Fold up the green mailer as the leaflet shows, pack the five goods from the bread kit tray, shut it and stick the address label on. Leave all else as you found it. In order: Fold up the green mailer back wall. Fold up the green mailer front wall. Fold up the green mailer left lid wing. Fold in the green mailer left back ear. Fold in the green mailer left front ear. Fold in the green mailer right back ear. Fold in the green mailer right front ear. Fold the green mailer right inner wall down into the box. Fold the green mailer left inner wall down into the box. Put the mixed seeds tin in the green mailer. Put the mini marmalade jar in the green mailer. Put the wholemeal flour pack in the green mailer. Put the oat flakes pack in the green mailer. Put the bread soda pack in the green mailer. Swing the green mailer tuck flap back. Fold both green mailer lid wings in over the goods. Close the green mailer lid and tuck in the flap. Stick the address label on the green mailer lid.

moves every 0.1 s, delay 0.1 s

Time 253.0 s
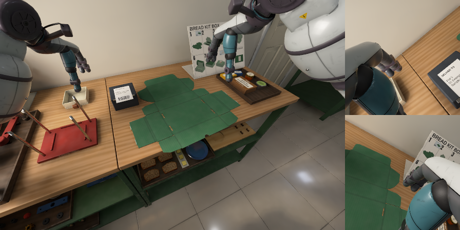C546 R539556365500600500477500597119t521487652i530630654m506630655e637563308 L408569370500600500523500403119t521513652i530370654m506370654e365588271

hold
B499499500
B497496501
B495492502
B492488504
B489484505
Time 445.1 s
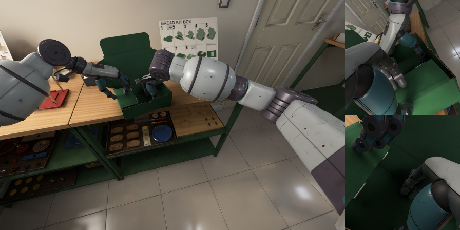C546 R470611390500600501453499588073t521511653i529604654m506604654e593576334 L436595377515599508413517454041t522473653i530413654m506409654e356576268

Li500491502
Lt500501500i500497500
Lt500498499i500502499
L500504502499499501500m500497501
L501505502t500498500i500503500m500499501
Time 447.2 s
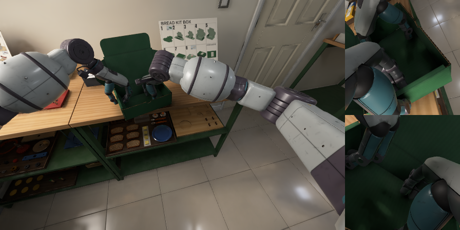C546 R470612391500600501453499588073t521511653i529604654m506604654e592576334 L434605377485598492414482453016t522461652i530425653m506423653e362569279

hold
Lt502481494i500507498m500503499
L501504502t502479494i500508498m500503499
L500504502t502477493i500510497m500505499
L499504502
L499505501
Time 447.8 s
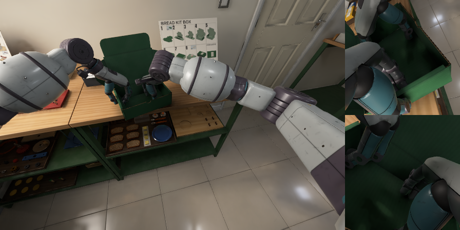C546 R470612391500600501453499588073t521511653i529604654m506604654e592576334 L433605377485598492414483453014t522460652i530425653m506424653e362569279

L498505501m500505498
L498505502
hold
Lt501480493i499511497m500506498
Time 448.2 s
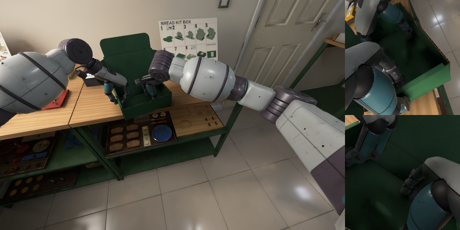C546 R470612391500600501453499588073t521511653i529604654m506604654e592576334 L433605377485598492414483453011t522457652i530426653m506425652e361569278

hold
hold
hold
L501504503t502480493m500504499
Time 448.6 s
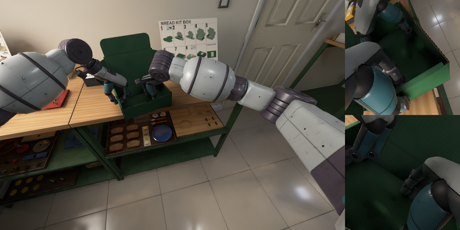C546 R470612391500600501453499588073t521511653i529604654m506604654e592576334 L432605377485598492414482453006t522455651i529429652m506428652e361569278

Li500508497
Li500508497m500504499
Lt501483494i500507497m500503499
R501512501 Lt500486496i500505499m500502500
R500511501t501503500i500498500m500499500 Lt500488497i500503499m500501500
R500505500t501506500i500495500m500497500 Lt500490497i500502499
R500498500501500501500t501510500i500493500m500496500 Lt500491497i500502499m500500499
R499485500502499501500t501513500i500491500m500495500 L501504502i500501500
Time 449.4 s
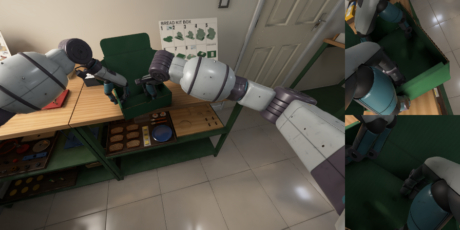C546 R470612390500600501453499588072t521511653i529604654m506603654e592576334 L432605376484598492414482453006t522456652i530430652m506429652e361569278

R498470500502498501500t501512500i500492500m500494500 Lt500492498
R497461499503497501500t500510499i500492499m500494499e501482506 Lm500501500
R500508500500501500500t500508499i500493499m500493499 L500500500500500500500
Rt500507499 Lt500493498i500503499m500502500
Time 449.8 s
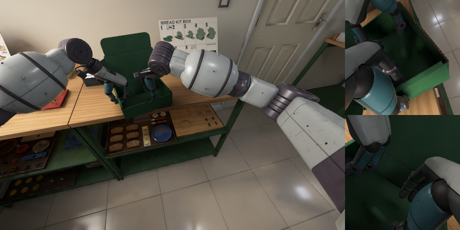C546 R469600390498600504450495587046t522527652i529591654m506595654e593572335 L433605376485598492414482453006t521454652i530428653m506428652e361569278

Li500504499m500503500
hold
hold
Rt499490502i501505501m500502501
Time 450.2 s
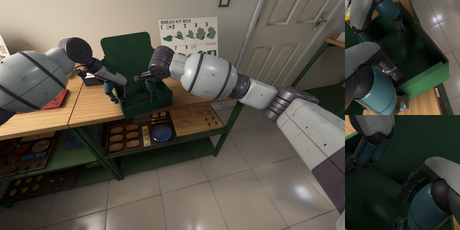C546 R470608390499600503452497588038t522532652i529588654m506592653e593575334 L433605376484598492414482453006t521454652i530428653m506428653e361569277

Rt499488502i501508501m500504501
Lm500504499
hold
Rt500502500i499500500
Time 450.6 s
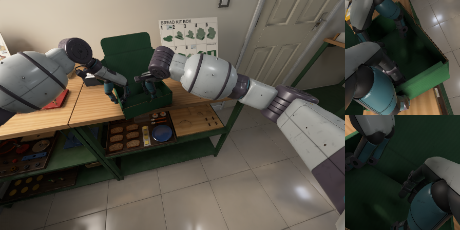C546 R470608390499600503452497588054t521521653i530596654m506595654e593575334 L433605376485598492414482453006t521455652i530428653m506428653e361569277

R500499500i500496500m500496500
R500497500500499500500t501506499i500498500m500499500
R499489500t501508499i500497500m500498500
R498479499501498500500t500501500i500498500m500499500
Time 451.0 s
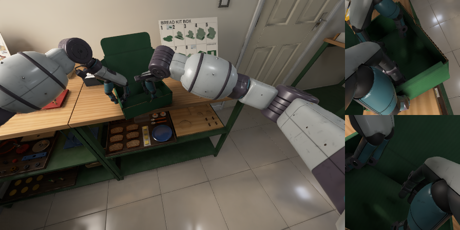C546 R470607390499600503452497588048t521525653i530593655m506593654e593575334 L433605376485598492413482453006t521455652i530428653m505428653e361569277

R497469498502497501500t500499500i500499500m500499500 L501501503500501500500
R498465498502496502500t500502500i500496500m500498500 L503500507500503500500
R498468497503495502500t499500500i500497500m500498500 L505500511500505500500
R496475496504492503500t500501500i500499500m500500501e506490501 L506501515500506500500
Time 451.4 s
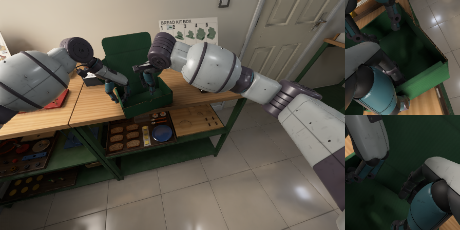C546 R469593389496600506447493585042t522528653i530590654m506592654e593570335 L434605379485598492412483456006t521455652i530428653m505429653e363569280

R494484494506489504500t500504500i500497500m500498500 L507500517500507500500
R494491493507487505500t500501500m500497500 L506500518500507500500
R494497492507486506500t500502500i500496500m500495500 L507500518500507500500
R494499492507486506500t500499500i499500500m500499500 L506500517500507500500
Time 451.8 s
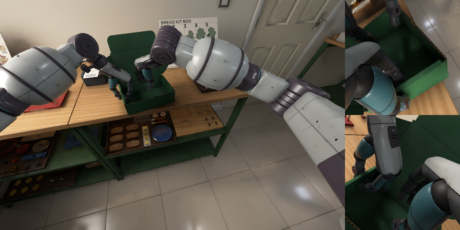C546 R466588386489598514435482574038t522530653i530587654m506589654e598570334 L436605386484599494408483465006t522455652i530428653m505429653e369568286

R493499492507485506500t500503500i500498500m500499500 L507500517500507501500
R494499493507486506500t499500500m500498500 L506500518500507501500
R494499493507486507500t500503500i500495500m500495500 L506500516500506500500
R493498492507485507500t500504500i500497500m500495500e513503492 L505500512500505500500
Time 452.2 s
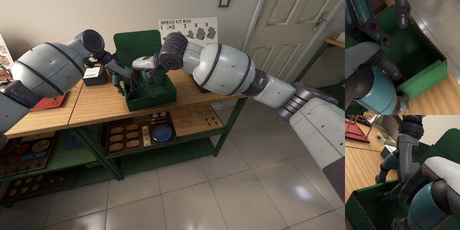C546 R463587384480596520425472559035t521531653i530585654m506587654e602572331 L438605392484599495405483473006t522455652i530428653m505429653e374567291

R491498493507485506500i500496500m500496500 L503500507501503501500
R485499494507484506500t500503500i500497500m500498501
R479502496505484505500t500503500i500496500m500499501 L502500500500501501500
R474502497504483505500t500503500m500500501
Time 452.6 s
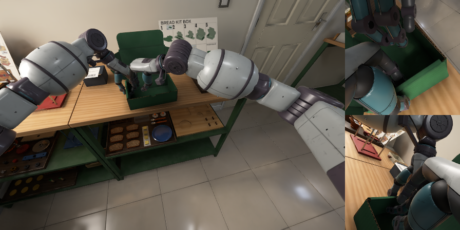C546 R458587382467591524417460539024t522534653i530580654m506577654e605573329 L439605394484599496404483476006t522455652i530428653m505429653e378567295

R471502496504483505500t500504500i500496500m500499501
R470501496504484505500t500504500
R472501497504486505500t500504500i500497500m500497500e483500508 Lt499493499m501503498
R475503497504487505500t500502500m500499500
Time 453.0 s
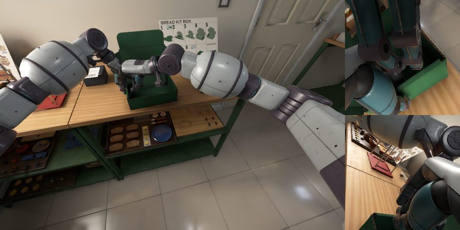C546 R445587379456587520413452515016t522539653i530576655m506575654e598574332 L439605394483599496404483477006t521455652i530428654m506429653e378567295

R483505498503491504500t500505499i500496499m500498499
R490505499501494502500t499499500i501500500m500501500
R497505500t500503499i500498499m500499499 Lt500492498i499505499m500504499
Rt499499501i500501501m500501501
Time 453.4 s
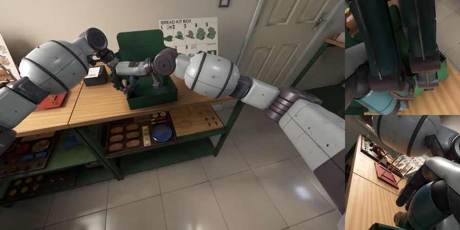C546 R440588379451585518414449506012t522541653i530574654m506574654e595575333 L439605394483599496404483477006t521455653i530428654m506429653e378566295

Rt500502500i500499500m500500501
Rt500506499i500497499m500499500
Rt500499500i500501500m500500499 Lt500491497i500506498m500505498
Rm500501500
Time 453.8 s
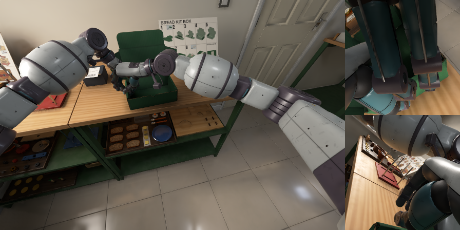C546 R440589379451585518414449506007t522545652i530572654m506574654e595576333 L439605394483599496404483477006t521455653i529428654m506430653e378566295

Rt500496501
Rm500500501
hold
hold
R501499500 L500500499
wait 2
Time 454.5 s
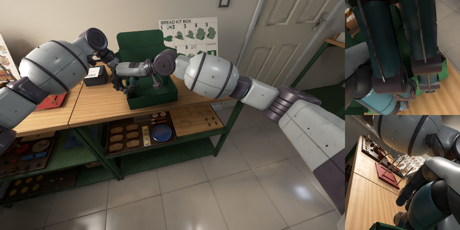C546 R440589379451585518414449506013t521541653i530575654m506574655e595575333 L439605394483599496404483477005t521455653i529429654m506430653e378567294

hold
R500501500
R500503500
R500505501
R500506502
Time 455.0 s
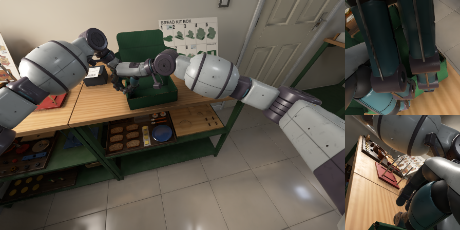C546 R440589379451585518414449506013t521541653i530575654m506574655e595576333 L439605394483599496404483477005t521455653i529429654m506430653e378567294

R500506501
R500505500
R500505500
R500505500
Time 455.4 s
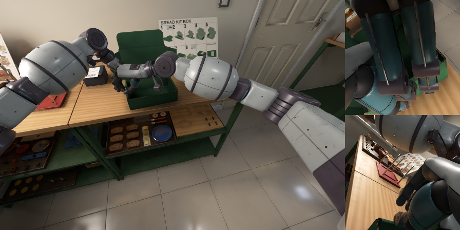C546 R440591379451585518414449506012t522542653i530575654m506574655e595577332 L439605394483599496404483477005t521455653i529429654m506430653e378567294

R501506500
R501506500t499497501
R501506500t499495501
R500507500t499493502
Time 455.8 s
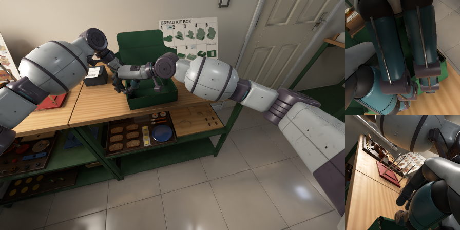C546 R441592379451585518414449506008t522546652i530575654m506574655e595577332 L439605394483599496404483477005t521455653i529429654m506430653e378567295

R500509501t500492502
R500510501t500491502
R500511501t500489503
Rt500487503
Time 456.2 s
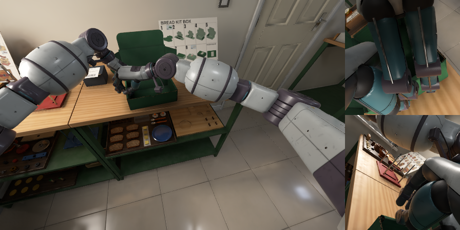C546 R441593379451585518414449506006t521548651i530575654m506574655e595578332 L439605394483599496404483477005t521455653i529429654m506430653e378567295

Rt500485504
Rt500483504
Rt500481504
R499510501t500480504
R499509501t501479504
R500507501t501478504
R501505501t501478504
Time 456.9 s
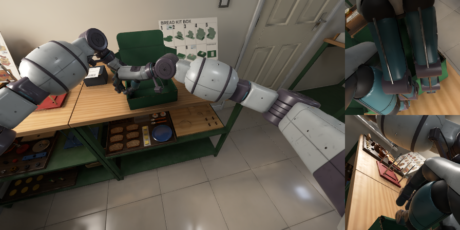C546 R441592379451585518414449506008t521547652i530575654m506574655e595578332 L439605394483599496404483477005t521455653i529429654m506430653e378567295

R501503501t501477504
R502501501t501478504
R502500501t501478503
R503501501
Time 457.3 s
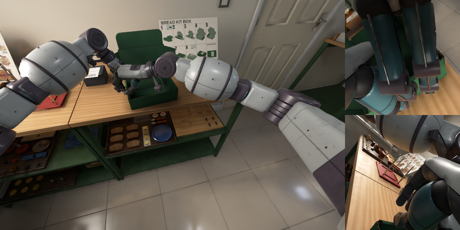C546 R441591379451585518414449506015t521540654i530575654m506574655e595577332 L440605394483599496404483477005t522455653i529428654m506430653e378567295

R502504501t501484502
R502506501t501487502
R502509502t501489502
R503511502t501490502
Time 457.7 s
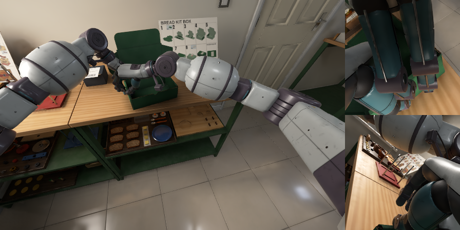C546 R441591379451585518414449506018t522537654i530575654m506574655e595577332 L440605394483599496404483477005t522455653i529427654m506431653e378567295

R503513502t500490502e504502498
R503514502t500489502
R502515502
R501515502t499486502
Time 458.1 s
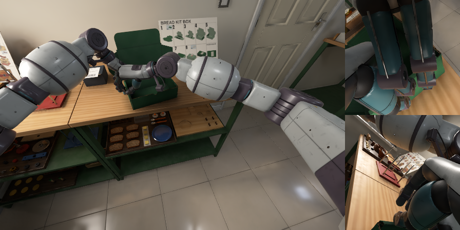C546 R442591380451585518414449506011t523543653i530575654m506574655e596577332 L440605394483599496404483477005t522455653i529427654m506431653e378567295

R501516502
R501517503t498483502
R501517503t498481503 Lt498492498
R500517503t498479503
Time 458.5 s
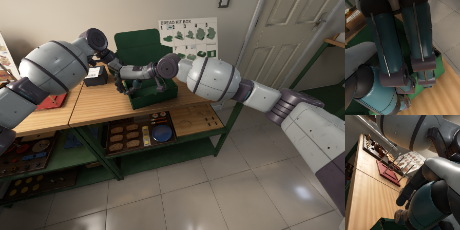C546 R443592380451585518414449506007t523547652i530575654m506574655e597577332 L439605394483599496404483477005t522455653i529427654m506431653e378567295

Rt497477504
Rt497475504
Rt496473504
Rt496472504
Rt496471505
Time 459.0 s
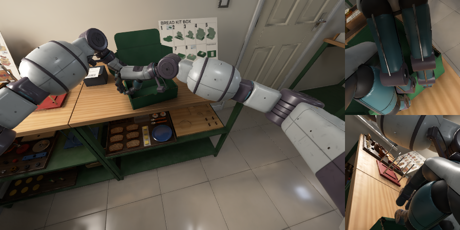C546 R443592380451585518414449506007t523547651i530575654m506574655e597577332 L440604394483599496404483477005t522455653i529427654m506431653e378567295

R499513503t496471505
R498509503t496470505
R498505503t496469504
R498503503
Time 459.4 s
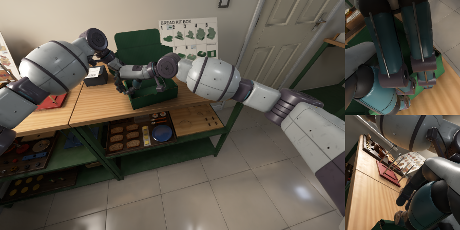C546 R442591380451585518414449506012t522542654i530575654m506574655e596577332 L440604394483599496404483477005t522454653i529427654m506431653e378567295

R499501502t496472502
R501500502t496475502
R502500502t497480501
R504500502t499484501
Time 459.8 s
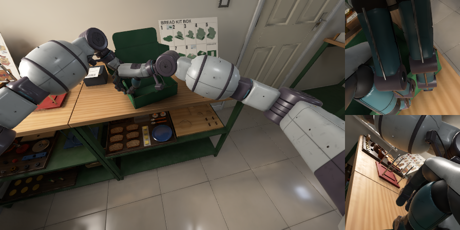C546 R442590379451585518414449505023t519531655i530575654m506574655e596576332 L440604394484599496404483477005t523454653i529426655m506432653e378567295

R506501502t499487501 Lt496492497m500502499
R507503502t499490501
R506504502t499493500
Rt499494500
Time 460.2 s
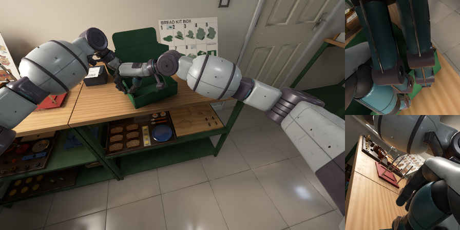C546 R443589379450585518414449505021t521533655i530575654m506574655e597576332 L440604394484599496404483477005t523454653i529425655m506432653e378567295

Rt499494500
R501502502t499495500m500500499
Rt499496500
Rt500504500 Lt497487495i500514495m501504498
R501500501t500507499i500498500m500498500 Lt498479492i500519493m501506497
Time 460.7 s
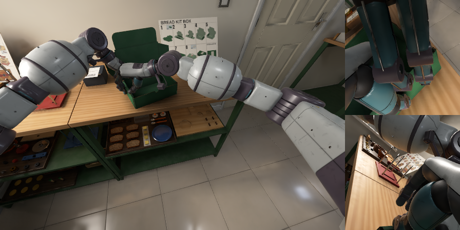C546 R444590380451585518414449506019t521535654i530575654m506575654e597576332 L440604394483599496404483477005t522454653i529426655m506432652e378566295

R501498500t501513497i500494498m500496499
R500494497t502519494i500488496m500493498 Lt498478492
R500492495500500499500t502517494i500489496m500494498 Li500516494
R499493495500501497500t499494502i500505502m500502501
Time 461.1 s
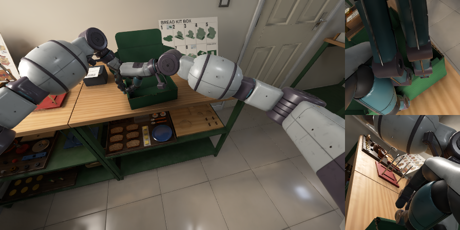C546 R444588379451585518414450506000t522551650i530566652m506569652e597575332 L439604394483599496404483477004t521455653i529429654m507432652e378566294

R499497495499502495500t499493504i500504503m500500502e499488504
R499502494498503494500t499494503i500502502m500499502
R499502495499503494500t500502501i500497501
R499503496499502496500t500505500i500495500m500495500
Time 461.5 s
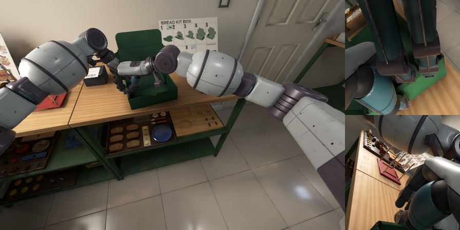C546 R444589377458589518411456510004t521545653i530570655m506568655e596572333 L439605394483599496404483477004t521455653i530429654m507432652e378567294

R499500498500501498500t500505500i500495500
Rt500505500
Rt500505498i500496498m500498499
Rt501513495i499490496m500495498
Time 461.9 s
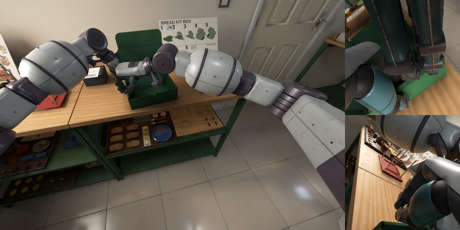C546 R444589376460590519410458510000t521550653i530565655m506565654e596571334 L439605394483599496404483477004t521455653i530429654m507432652e378567294

Rt503522491i499484493m501492496
Rt503524490i499483493m501492496
Ri499483493 Lt501477491
Rt503521491i499484493m500495497 Lt500479492i500514495
R502502502t503519493i499485494m500496498 Lt500481493i500513495m500505498
R503503503t503517493i500486494 Lt500482494i500512496
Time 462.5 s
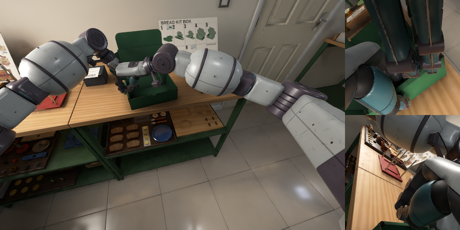C546 R444589376460590519410458510000t520553652i529564654m506561653e596571334 L439605394483599496404483477004t521455653i530429654m507432652e378567294

R503504503t503516494i499487495m500497499 Lt500483494i499511496m500504498
R503504502i500488495 Lt500484494
R504504503t503515494 Lt500485495i499510496m500504499
R504504503t503514495
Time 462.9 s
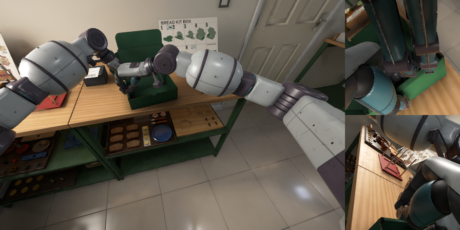C546 R445590377460590519410458510000t520553652i529564655m506561653e597572333 L439605394483599496404483477004t521455653i529429654m506431652e378567294

R502505502 Lm500503499
R501507500i498489496m500498499 Li500509497
R500507500 L500501500
R500505500 Lt500485495
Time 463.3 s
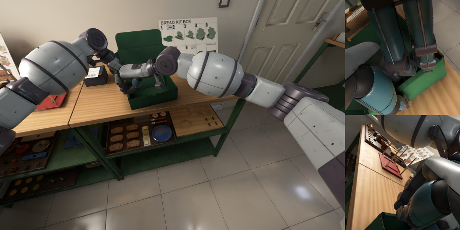C546 R446592378460590519410458510000t521552652i530564655m506561653e598573333 L439605394483599496404483477005t521455653i529429654m506431652e378567294

R500504499t502513496i499490496 L500502501
R500505499i500490496 L500503501
R500506499t503514495i500488496m501497499
R499506500i500488495 L500504501
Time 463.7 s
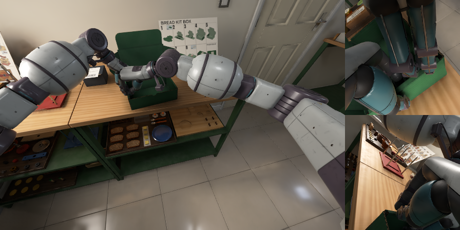C546 R446594378460590519410458510000t520553652i530564655m506561653e598574333 L439605394483599496404483477005t521455653i529429654m506431652e378567295

R499507500
R499508500m500496498
R499509501 L500504501
R499509501
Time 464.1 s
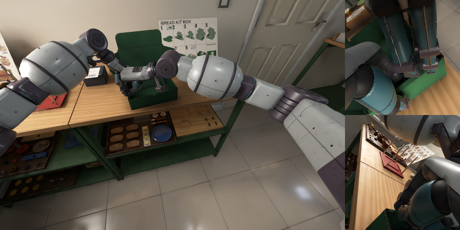C546 R446594378460590519410457510000t520554652i531564655m506562654e598574333 L439605394483599496404483477005t521455653i529429654m506431652e378567295

L500504501
Rt503511496i499490496
Rt502506498i499493498m500498499
Rt502501500i499496499m500499500
